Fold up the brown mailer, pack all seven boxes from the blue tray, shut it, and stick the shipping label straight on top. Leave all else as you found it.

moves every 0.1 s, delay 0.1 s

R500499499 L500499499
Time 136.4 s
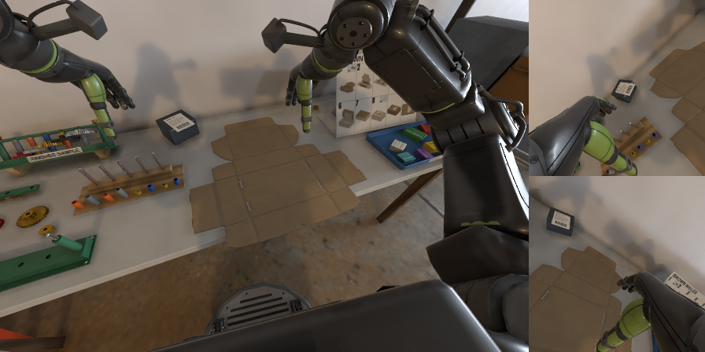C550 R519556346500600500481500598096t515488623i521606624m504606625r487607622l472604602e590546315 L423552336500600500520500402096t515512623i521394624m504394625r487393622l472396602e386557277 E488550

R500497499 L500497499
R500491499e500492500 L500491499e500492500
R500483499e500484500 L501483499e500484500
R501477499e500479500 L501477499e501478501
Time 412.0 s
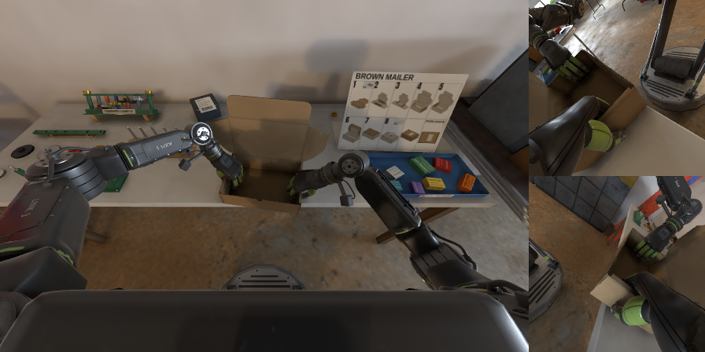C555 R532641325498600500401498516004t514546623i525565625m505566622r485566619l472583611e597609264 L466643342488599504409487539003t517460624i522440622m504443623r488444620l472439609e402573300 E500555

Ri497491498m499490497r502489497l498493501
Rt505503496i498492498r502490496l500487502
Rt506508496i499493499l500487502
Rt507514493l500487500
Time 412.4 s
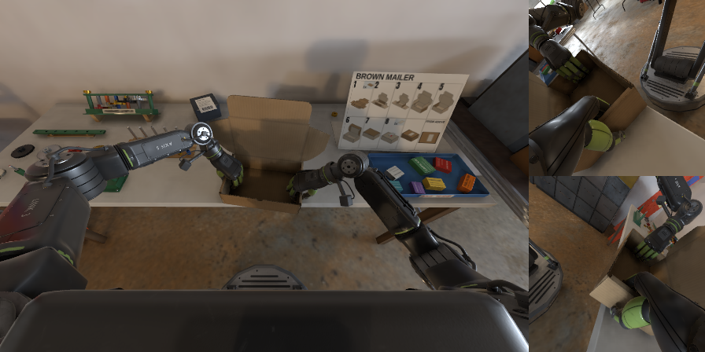C555 R531641325498600500401498515005t515542622i522563625m504562622r487562619l470573613e597609264 L466643342488599504409487539003t517460624i522440622m504442623r488444620l472439609e403573300 E500555

Rt508520491l501488500
Rt508522491i499494499l503488499
Rt507520492i498494499l503491498
Rt507520492l503493499
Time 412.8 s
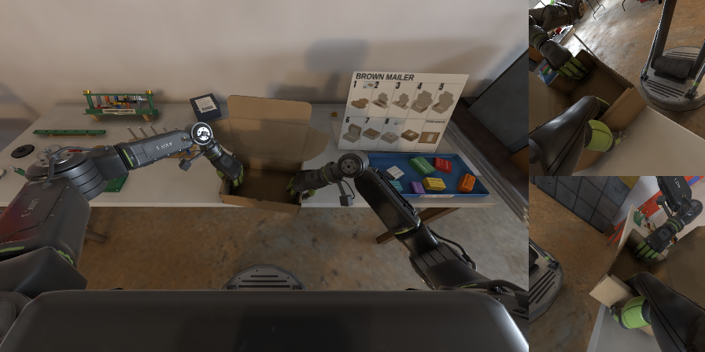C555 R531641325498600500401498515004t516544622i521563626m504563622r487562619l471562612e597609265 L466643342488599504409487539003t517460624i522440622m504442623r488444620l472439609e403573300 E500555

hold
R502500500t503509497l504491498
Rt504513495i499493499
Rt504517492
Rt505522489l503492498
Rt506525486i499493499
Rt506528484
R502500500
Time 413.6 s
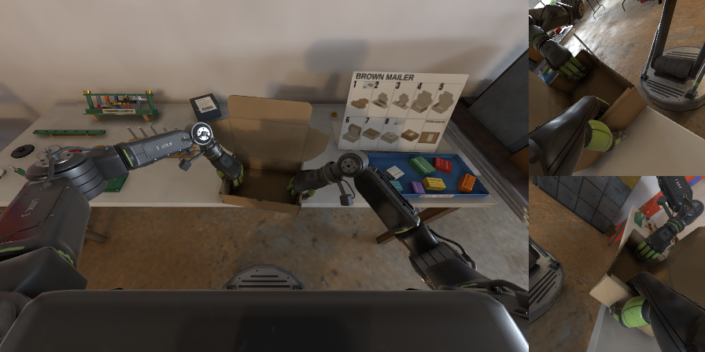C555 R531641325498600500401498514004t516545622i519563627m504563622r487562619l472561612e597609265 L466643342488599504409487539003t516460624i522440622m504442623r488444620l472439609e403573300 E500555

Rt500504499i500494499m500494498r501494498l502495499
R501499500t500501499i500498499m500498499r500498499l501497500
R500497501t500499500i500501500m500501500r500501500l500501500
R500489501t501498500i500503500m500503500r500503500l502502500
R500479500t501497500i500505500m500505500r500505500l502505499
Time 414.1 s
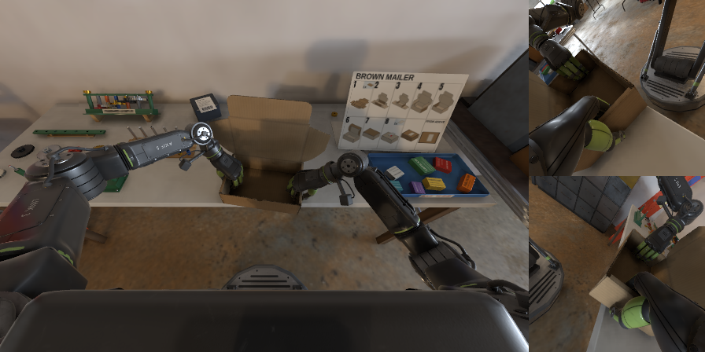C555 R531639325498600500401498515008t516541623i519565628m503565622r487564619l472563612e597609265 L466643342488599504409487539004t517460624i522440622m504442623r488444620l472439609e402573300 E500555

R500471500t500479501i500515499m500517502r500515502l502522496
R500466499t499467501i501517498m500524503r500522503l503524497
R503465500500500499500t499469501i501519498m500525502r501517502l500524496
R506466503500501498500t499481500i501513499m501513501r501514500l499511498
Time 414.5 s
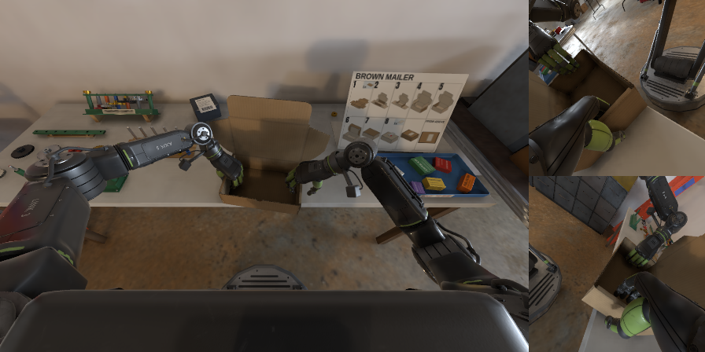C555 R532626326499600501401499516059t516512625i520583626m503589625r487585622l474589609e598605270 L466643342488599504409487539003t516460624i522440622m504442623r488444620l472439609e402573300 E500555

R513475506499501496500i501507500m501502500r500505500
R519485508499501494500i501502500m500496500l499500500
R517495507499501495500m500497500
R511502505499500497500
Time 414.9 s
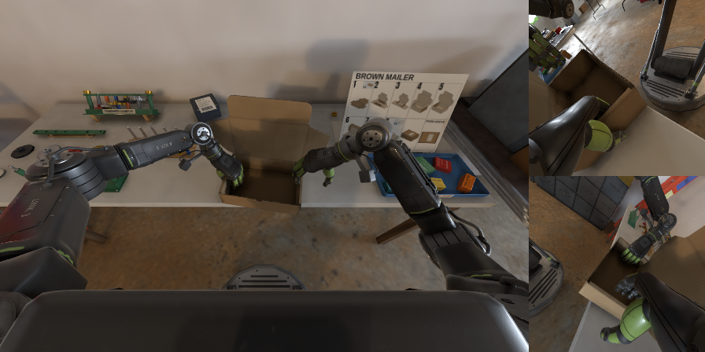C555 R538619328505600500402505517071t515504624i521590626m504591625r487590622l473592608e600601274 L466643342488599504409487539003t516460624i522440622m504442623r488444620l472439609e402573300 E500555

R505503502
R501501500500500499500
hold
hold
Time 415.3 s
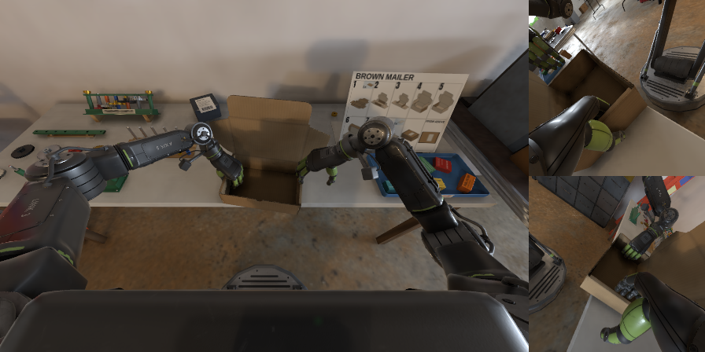C555 R540620329507600499402507517071t515504624i521590626m504590626r487590622l472592608e601600274 L466643342488599504409487539003t516460624i522440622m504442623r488444620l472439609e402573300 E500555

hold
hold
hold
R500499499
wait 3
R499504500
R499509500
R499510499
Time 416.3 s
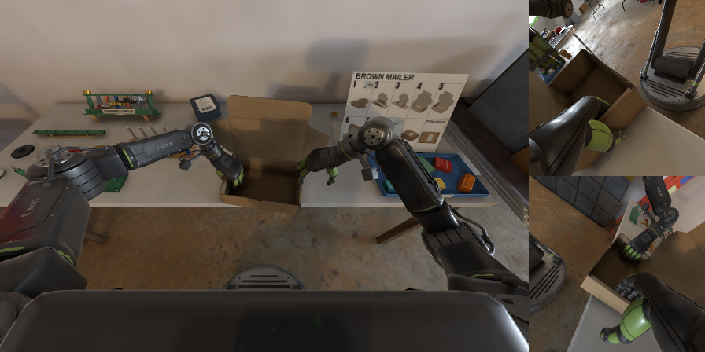C555 R540621329507600499402507517071t515504624i521590626m504590626r487590622l472592608e601600273 L466643342488599504409487539003t516460624i522440622m504442623r488444620l472439609e402573300 E500555

R499508499
R500509499
R501512499
R501515499
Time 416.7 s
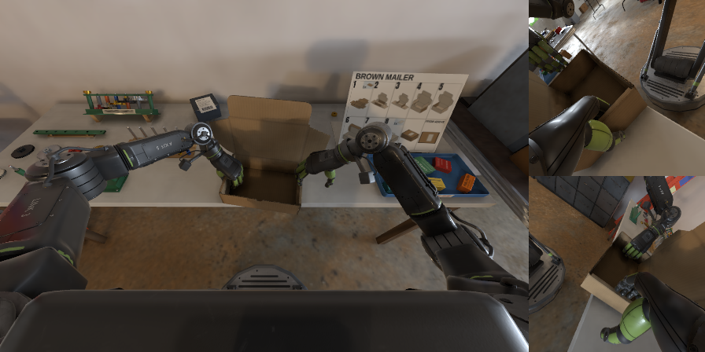C555 R540623330505600500402505517070t515504624i521590626m504588624r487590622l472592608e601601272 L466643342488599504409487539003t516460624i522440622m504442623r488444620l472439609e403573301 E500555

R502517499m500503502
Rm499504503
Rm499504504
hold
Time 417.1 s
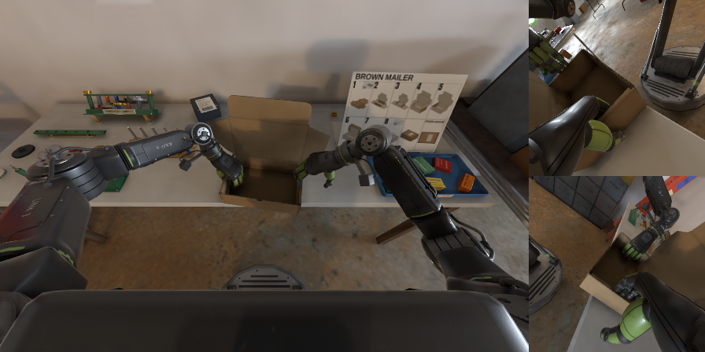C555 R540624330503600501402503517070t515504624i521590625m504588622r487590622l472592608e602602272 L466643342488599504409487539003t516460624i522440622m504442623r488444620l472439609e403573301 E500555

hold
R503505499t500512500i500489500m499491504r500488500l500492501
R505494499m500490503
R508483500t500505500i500494500m500493501r501495500 L497505499
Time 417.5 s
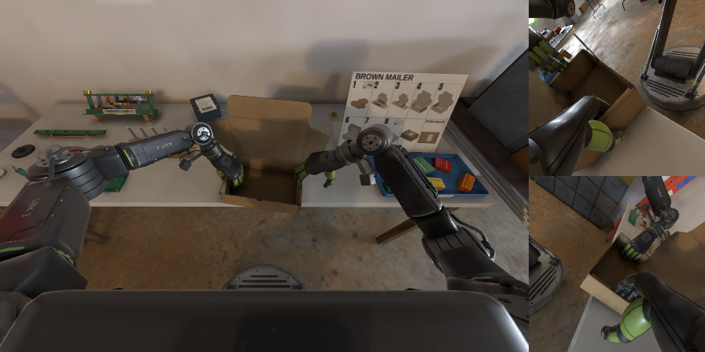C555 R540623329504600500402503517061t515510625i521585626m504587625r487583622l473587609e602602272 L466643342488599504409487539003t516460624i522440622m504442623r488444620l472439609e403573301 E500555

R513474500t500507499i500497500m500496499r500497500l500495500 L497504498
R520474499t500509499i500496499m500498499r500498500 L497502498
R528480498t500502500i500497500m500498500l500497500 L497501499
R532486498500500500500t500506500i500495500m500496500e515491491 L498501498500499500500
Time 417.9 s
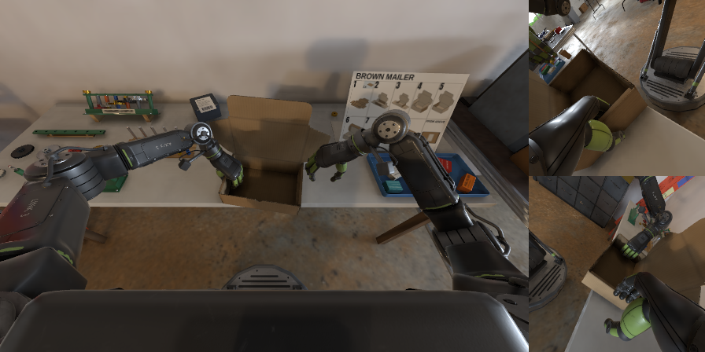C555 R547614329507600499402507517043t515520624i521577625m504579625r487578622l473581609e605597273 L466643341487599504409487539004t516460624i522440623m504442623r488444620l472439609e402573300 E500555

R532490497t500496500i500500501m500499500 L499501498500497499500t499474488i498517494e498498499
R533494496500500501500t500497500i500501500 L499501498499497499500
R534497495500500502500 L499501499499497499500
R534500494500500502500 L500501499500497499500
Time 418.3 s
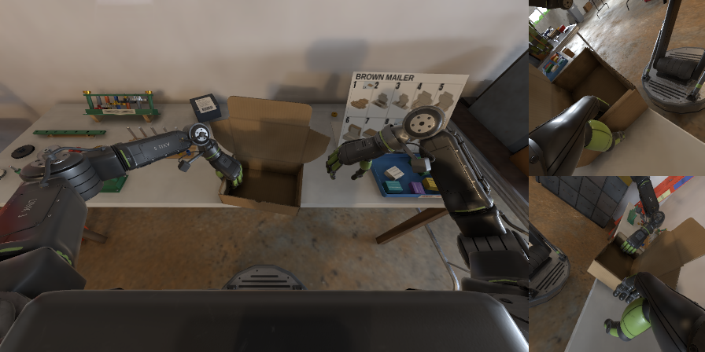C555 R562611328505600499402505517045t515517624i521577626m504577625r487578622l472580609e612593267 L466643341489599502407489536004t515460624i521440623m504442624r488444620l472439609e401572299 E500555

R533500494501500502500 L500501499500497498500
R531500494501499502500 L500501499500497498500
R529500495500499502500 L500501499500496498500
R523500496 L500501499500496498500
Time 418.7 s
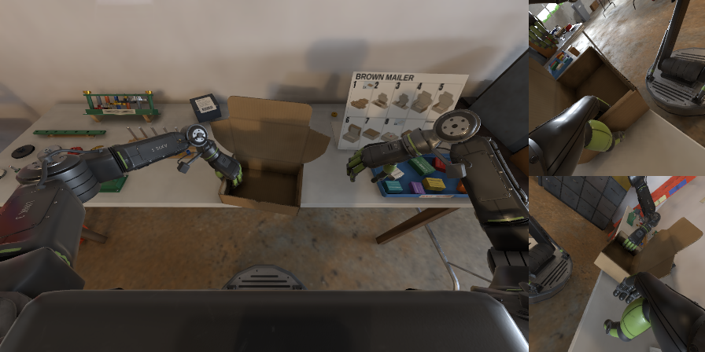C555 R578611325501600500401501517045t515517624i521577625m504577625r487578622l472580609e619588258 L466643341492600502405492530003t515460624i521441623m504442624r488443620l472439609e400573298 E500555

R516499497500500501500 L500501499500497498500
R508499498 L500501499500497499500
L500501499500497499500
L500501499500498499500
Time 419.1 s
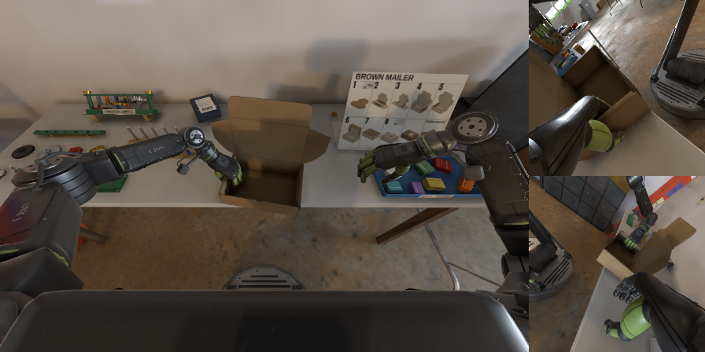C555 R582611324500600500401500517045t515517624i521577625m504577625r487578622l472580609e620587256 L466643341494600501404494526003t514460624i521441623m504441624r488442620l472439609e398573297 E500555

hold
Lt502474488i499516493
hold
L500501499500499500500
L500501500500497500500
L500501500500496500500
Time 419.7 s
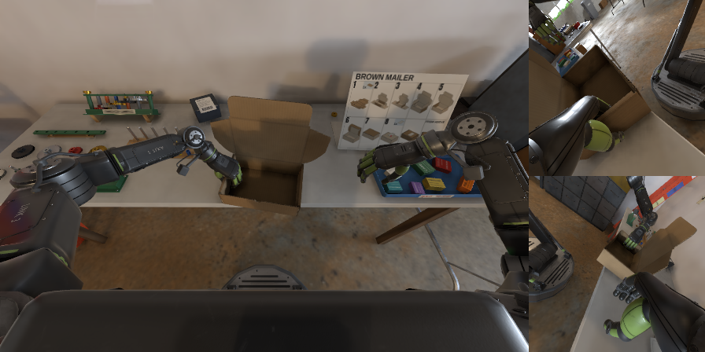C555 R582611324500600500401500517045t515517624i521577625m504577625r487578622l472580609e620587256 L466643341494600501403494524004t514460624i521441623m504441624r488442621l472439609e398573297 E500555

L500501500500495500500t503474488m499500501
L500501500500495500500
L500501501500495500500
L499501501500494500500
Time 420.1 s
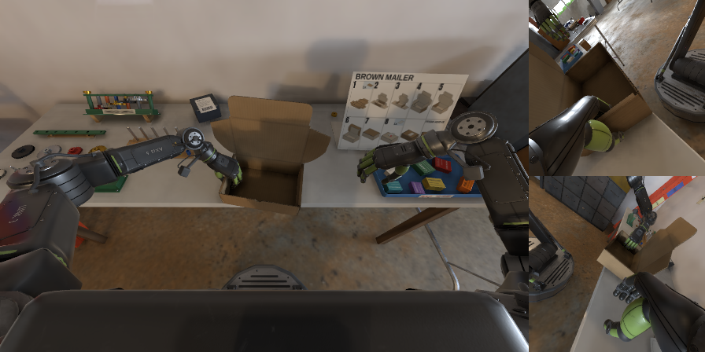C555 R582611325500600500401500517045t515517624i521577625m504577625r487578622l472580609e620587256 L466643342494600501402494518004t514460624i521442623m503441624r487441621l472439609e397573296 E500555

L499501501500494500500t505474488
L499501501500494500500
L499501500500494500500
L499501500500494500500t506474488l502500500
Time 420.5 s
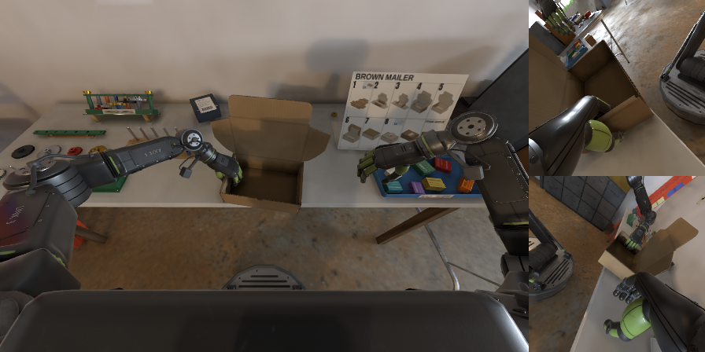C555 R582611325500600500401500517045t515517624i521577625m504577625r487578622l472580609e620587256 L466643342494600500401494510004t513460624i521442623m503440624r487440621l472439609e396573295 E500555

L499501500500494500500l502502499
L498501501500495500500
Lt507473488r500505498l499501500
L499501500
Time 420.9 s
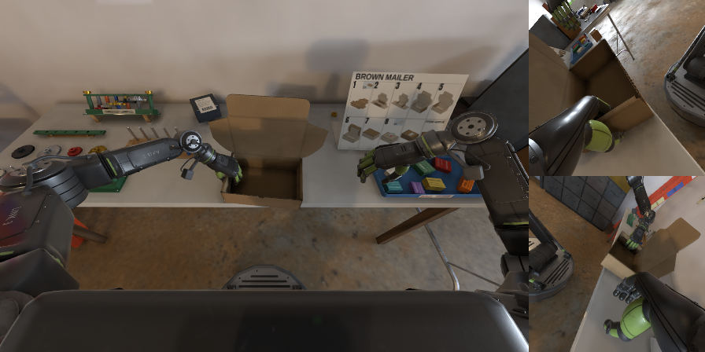C555 R582611325500600500401500517045t515517624i521577625m504577625r487578622l472580609e620587256 L466643343495600500400495504004t514460624i521442623m503440624r487440621l473439609e395573295 E500555

L499501499
hold
hold
Lt507473488l498500500 B501494500
B503483500
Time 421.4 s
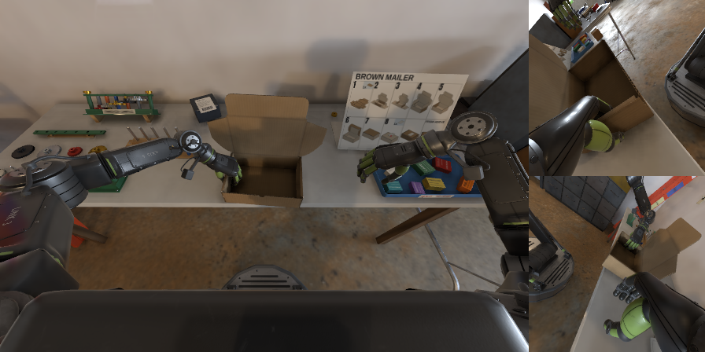C555 R582611325500600500401500517045t515517624i521577625m504577625r487578622l472580609e621587256 L466643343495600500400495504004t514460624i521442623m503441624r487440621l472439609e396573295 E500555

Ll501501500 B505471500
L505501500499499501500 B506460500
B508452499
B509446499
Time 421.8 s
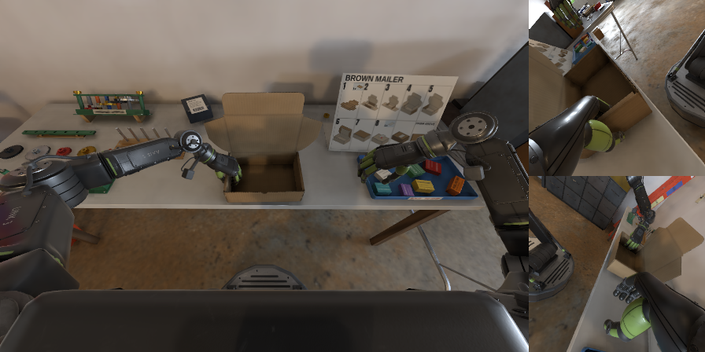C555 R583611325500600500401500517046t515517624i521577625m504577625r487578622l472580609e619587255 L467643343495600500400495503004t516461625i521442623m503442624r487442620l473440609e394573294 E500555

B510442500
B510441500
B509443500
B509447500
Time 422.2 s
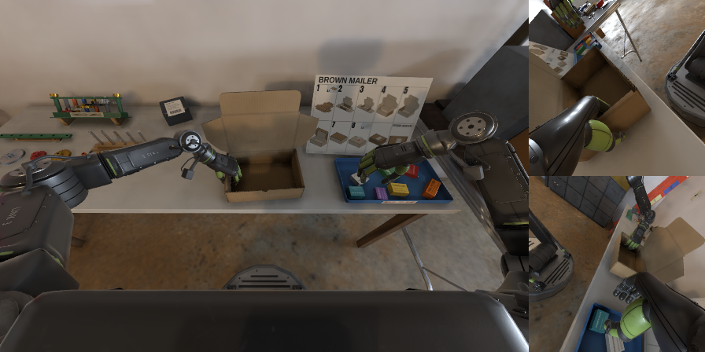C555 R582611324500600500401500517046t515517624i521577625m504577625r487578622l472580609e620587256 L466643343494600500400494502003t517460625i521442623m503442624r487444620l473440609e395573294 E500555

Lt503473488m500499501r500500501 B508454500
B506463500
B504474500
Lt502474488r501502499 B502485500
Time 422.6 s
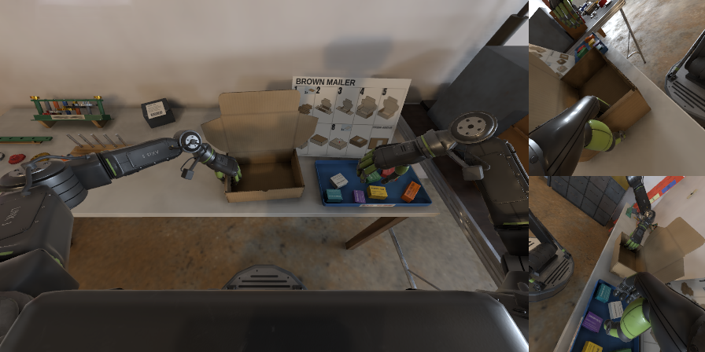C555 R581612324500600500401500517046t515517624i521577625m504577625r487578622l472580609e617587255 L465643343494600500400494502003t517460625i521441623m503442624r487443621l473440609e392573294 E500555

hold
hold
hold
Lt502473488m500501500l500501500
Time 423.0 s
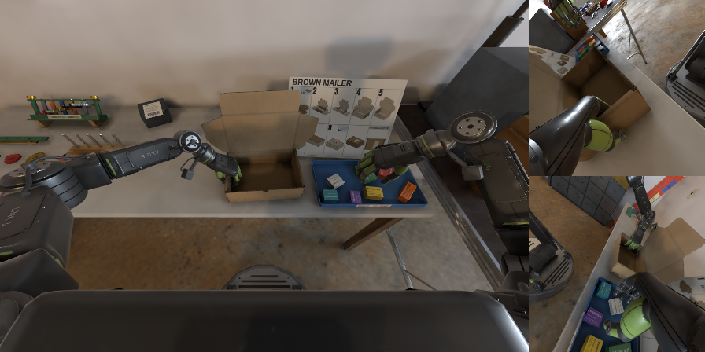C555 R582611324500600500401500517046t515517624i521577625m504577625r487578622l472580609e620587256 L466643343495600500400495502003t517460624i521441623m503441624r488443621l473440609e395573295 E500555

hold
hold
hold
hold
R499506499 L499499499t500485494i499509496r500501500
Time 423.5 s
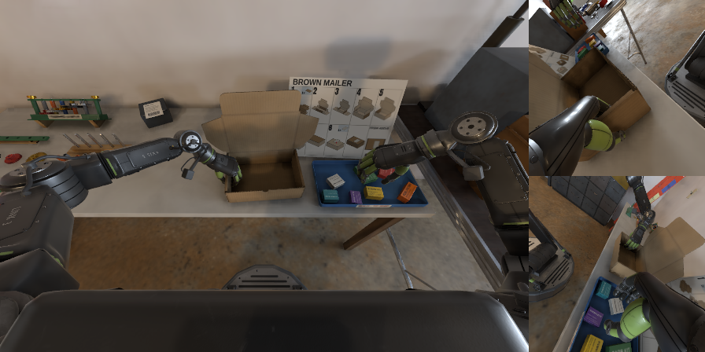C555 R582611324500600500401500517046t515517624i521577625m504577625r487578622l472580609e620587256 L466643343494600500400494503003t517460625i521441623m503441624r488443620l473441609e395573295 E500555

R499513500 Lt500499500i500501500m500501500r500501500
R498518500 Lt500502500i500498500m500498500r500498500l500498500
R498521499 L499498500t500504500i500497500m500496500r500496500l500495500
R499522498500499500500 L499490500t500513499i500490501m500491500r500493500l500492500
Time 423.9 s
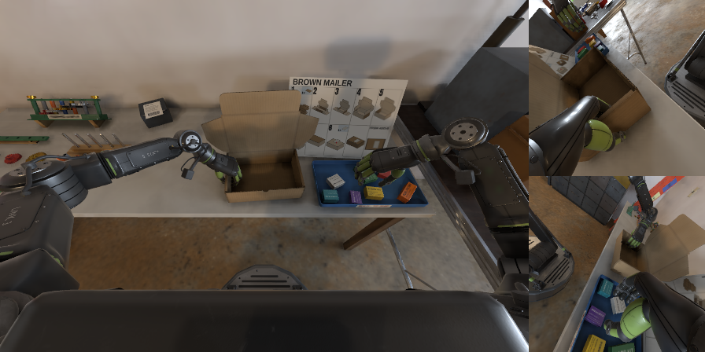C555 R582618325500600500401500516046t515517624i521577625m504577625r487578622l472580609e619590254 L466643342494600499400494503007t517462625i521439623m503440624r488442621l473440609e395573294 E500555

R499522499 L499480500t499516499i500484501m500488501r500490500l500489500
R499523499 L499473499t498511499i500488501m501493501r500491501
R499523499 L499469499t498505500i500498501l499495500
R499522499 L499467499i500505501
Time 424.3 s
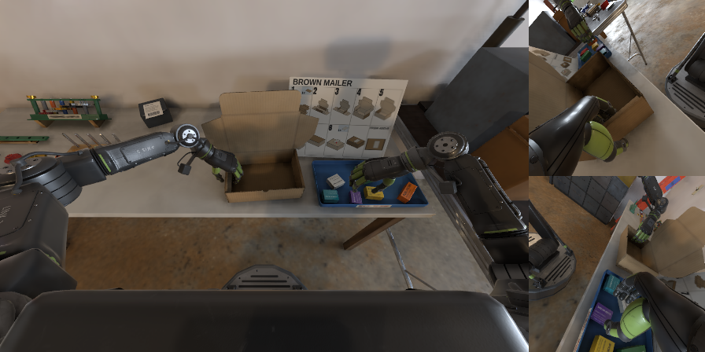C555 R582628324500600500401500516046t515517624i521577625m504577625r487578622l472580609e617593252 L465635342494600500400494502034t516476624i521424625m504429625r488431621l473429609e393568294 E500555

R499522500 L498468499
R500521500 L498470499
R499519500 L499472499
R499515499 L500478499
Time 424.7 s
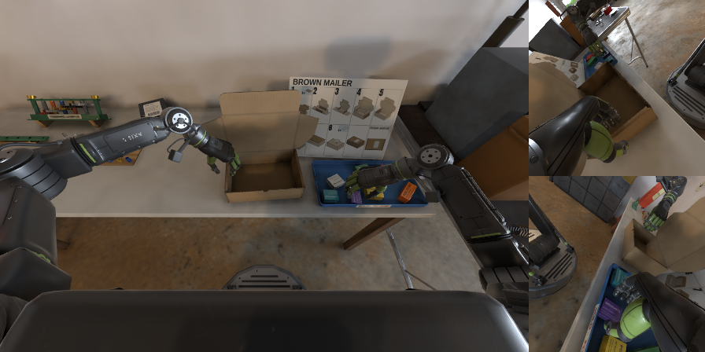C555 R582638325500600500401500516046t515517624i521577625m504577625r487578622l472580609e615597252 L465621342494600500400494503032t515477624i521430626m504430625r488430622l472428609e391563294 E500555

R499510499 L499484500
R500505499 L499491500
hold
hold
